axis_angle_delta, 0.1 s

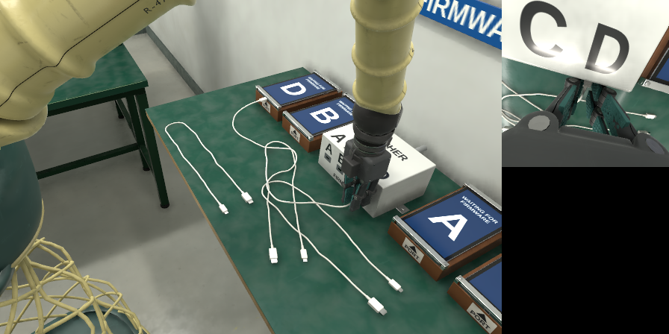R 721 -375 875, 2 -1 -100, -21 -98 0, 15. Base. Camera 158 -675 1503, 48 57 -67, 76 -65 0

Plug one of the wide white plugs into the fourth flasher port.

position: 0.3 0.0 0.0; gripper: 0.0
base: 0.0 0.0 0.0
